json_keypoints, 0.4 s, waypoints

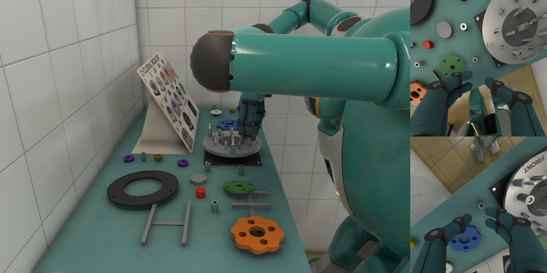R 323 -332 71, 3 5 -100, 45 89 6, 23, tips 0 -21 146, 12 20 147, -12 19 147. L 313 -63 127, 2 2 -100, -41 -91 -3, 21, tips 0 20 146, 12 -19 147, -12 -19 147. Base. Camera 325 733 452, 13 -91 -39, -99 -14 0
{"right": {"points": [319.1, -338.4, 191.1, 313.4, -351.6, 70.1, 332.9, -313.1, 72.7], "thumb": [0.0, -20.9, 145.9], "index": [11.5, 19.5, 147.0], "middle": [-11.5, 19.3, 147.0]}, "left": {"points": [310.7, -65.6, 246.9, 304.6, -82.1, 126.5, 321.6, -44.6, 127.5], "thumb": [0.0, 19.6, 145.6], "index": [11.5, -18.7, 147.2], "middle": [-11.5, -18.6, 146.6]}, "base": [0.0, 0.0, 0.000]}

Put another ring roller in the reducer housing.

{"right": {"points": [314.5, -331.5, 168.2, 308.1, -342.3, 46.9, 329.3, -304.6, 50.1], "thumb": [0.0, -21.0, 145.9], "index": [11.5, 19.6, 147.0], "middle": [-11.5, 19.4, 147.0]}, "left": {"points": [310.4, 0.7, 245.7, 302.1, -17.9, 125.7, 319.1, 19.7, 125.8], "thumb": [0.0, 20.0, 145.6], "index": [11.5, -19.4, 147.2], "middle": [-11.5, -18.5, 146.6]}}
